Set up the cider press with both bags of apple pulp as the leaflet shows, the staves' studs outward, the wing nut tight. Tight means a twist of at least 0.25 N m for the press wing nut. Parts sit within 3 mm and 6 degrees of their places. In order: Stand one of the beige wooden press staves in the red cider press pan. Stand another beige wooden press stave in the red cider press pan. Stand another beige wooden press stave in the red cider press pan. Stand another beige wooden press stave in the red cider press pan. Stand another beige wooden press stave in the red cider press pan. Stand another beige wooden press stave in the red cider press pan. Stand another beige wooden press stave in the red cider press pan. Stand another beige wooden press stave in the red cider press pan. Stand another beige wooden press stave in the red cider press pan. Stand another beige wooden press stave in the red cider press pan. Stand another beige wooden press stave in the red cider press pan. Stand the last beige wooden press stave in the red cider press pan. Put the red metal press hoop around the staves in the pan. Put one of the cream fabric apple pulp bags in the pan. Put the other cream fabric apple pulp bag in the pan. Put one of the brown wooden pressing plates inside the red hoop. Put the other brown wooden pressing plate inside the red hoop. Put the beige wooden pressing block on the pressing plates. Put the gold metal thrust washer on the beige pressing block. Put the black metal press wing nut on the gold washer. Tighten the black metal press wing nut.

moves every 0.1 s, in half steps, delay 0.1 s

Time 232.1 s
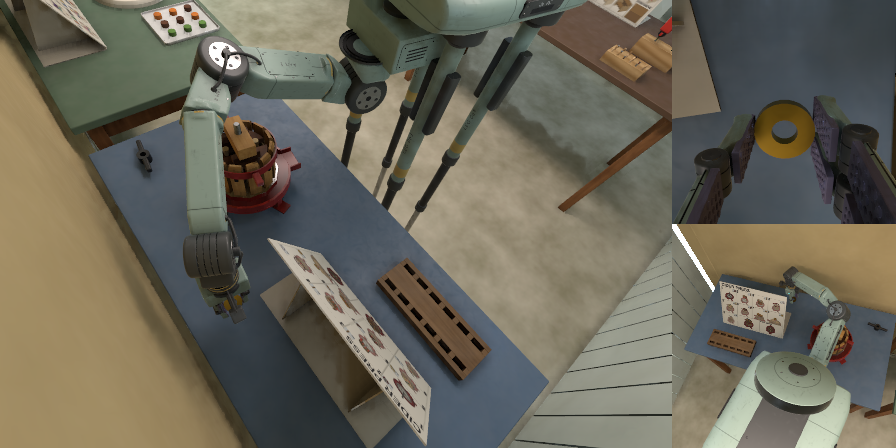C560 R464683308499600499413499450038e453610398

R493420599e462508597
R493426609e471500602
R490430614
R492430616e493476607
R494434613e491500602
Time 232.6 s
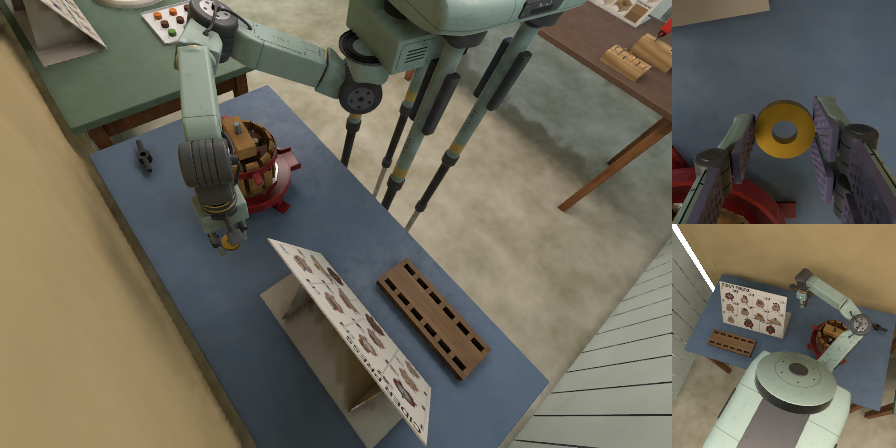C560 R462662338499600499413499450038e447607427

R492436614e497504600
R490434616
R492434614
R493434611e530478600
R493436607e537478597
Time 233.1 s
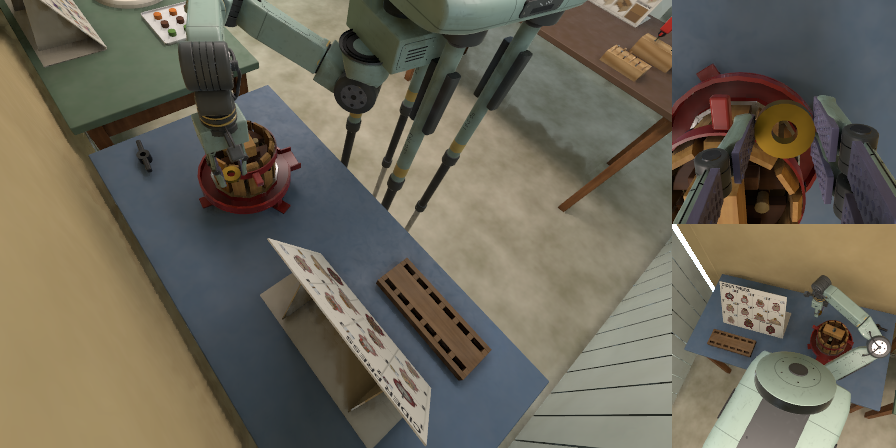C560 R460644369499600499413499450038e451605457

R493444609e539490594
R495456609
R494482593
R495508568e533510563
R498524539e533494544
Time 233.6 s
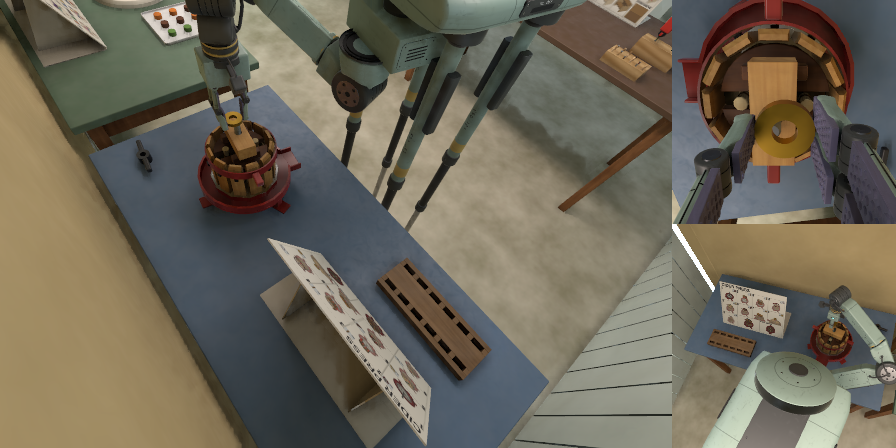C560 R459636394500600499413499450038e461606479

R499530515502502500500e519494523
R500522502
R498510500
hold
hold
